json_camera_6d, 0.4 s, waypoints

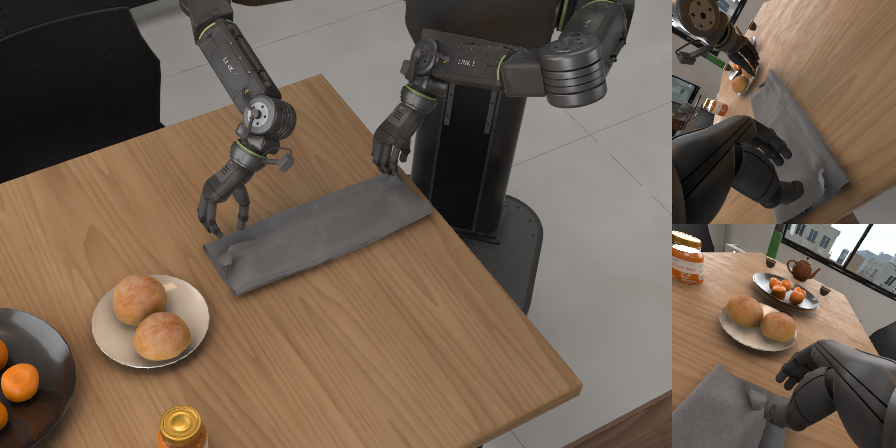R -181 6 1897, 6 85 53, -91 27 -33, 27, tips 13 20 105, 18 59 105, 3 59 105, -11 59 102, -23 61 92. L 104 -113 2023, 10 76 64, 82 -43 38, 27, tips 13 -20 104, 17 -59 105, 3 -59 105, -11 -59 102, -23 -61 91. Camera 1490, 4 -67 -74
{"right": {"position": [-0.181, 0.006, 1.897], "rotation": [0.418, 0.458, -0.785, -0.907, 0.265, -0.328], "gripper": 0.027, "thumb": [0.013, 0.020, 0.105], "index": [0.018, 0.059, 0.105], "middle": [0.003, 0.059, 0.105], "ring": [-0.011, 0.059, 0.102], "little": [-0.023, 0.061, 0.092]}, "left": {"position": [0.104, -0.113, 2.023], "rotation": [-0.564, -0.488, 0.666, 0.820, -0.427, 0.381], "gripper": 0.027, "thumb": [0.013, -0.020, 0.104], "index": [0.017, -0.059, 0.105], "middle": [0.003, -0.059, 0.105], "ring": [-0.011, -0.059, 0.102], "little": [-0.023, -0.061, 0.091]}}

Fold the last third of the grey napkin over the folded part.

{"right": {"position": [-0.175, 0.013, 1.902], "rotation": [0.456, 0.525, -0.719, -0.889, 0.301, -0.344], "gripper": 0.048, "thumb": [0.013, 0.010, 0.105], "index": [0.018, 0.069, 0.105], "middle": [0.003, 0.069, 0.105], "ring": [-0.011, 0.069, 0.102], "little": [-0.023, 0.070, 0.092]}, "left": {"position": [0.080, -0.096, 2.014], "rotation": [-0.546, -0.546, 0.636, 0.837, -0.398, 0.377], "gripper": 0.048, "thumb": [0.013, -0.009, 0.104], "index": [0.017, -0.070, 0.105], "middle": [0.003, -0.070, 0.105], "ring": [-0.011, -0.070, 0.102], "little": [-0.023, -0.071, 0.091]}}
